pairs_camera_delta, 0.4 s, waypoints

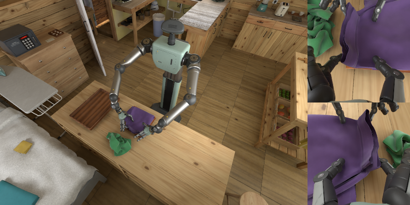R -234 206 1393, 52 78 35, -50 61 -61, 70, tips 0 -45 145, 23 103 129, 0 43 147, -23 100 131. L -111 266 1350, -63 22 75, 51 -61 61, 70, tips 0 44 145, 23 -103 129, 0 -43 147, -23 -100 132. Base. Camera 1312, 2 -60 -80

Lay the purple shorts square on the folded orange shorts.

R: position x=-37 y=-2 z=-18 grip=+1 thumb thumb_x=+0 thumb_y=+0 thumb_z=-1 index index_x=+0 index_y=+0 index_z=+0 middle middle_x=+0 middle_y=+1 middle_z=+0 ring ring_x=+0 ring_y=+3 ring_z=-3 | L: position x=+12 y=+22 z=-34 thumb thumb_x=+0 thumb_y=+0 thumb_z=+0 index index_x=+0 index_y=+0 index_z=+0 middle middle_x=+0 middle_y=+0 middle_z=+0 ring ring_x=+0 ring_y=-3 ring_z=-3 | base forward=+0 left=+0 turn_left=+0.0
